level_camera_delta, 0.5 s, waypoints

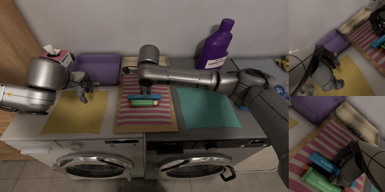R 0 520 463, 2 94 -35, -3 35 94, 36, tips 14 23 134, 25 75 136, 7 75 136, -11 75 131. L -239 441 388, -1 100 0, 0 0 -100, 41, tips 14 -22 134, 25 -79 136, 6 -79 135, -11 -80 131. Base. Head 0 49. Camera 552, 0 75 66, 100 0 0

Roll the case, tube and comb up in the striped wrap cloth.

R502480502500500500499t500502500i500501500m500502500r500502500 L500500500500500500501t500500500m500500500r500500500 B500500500
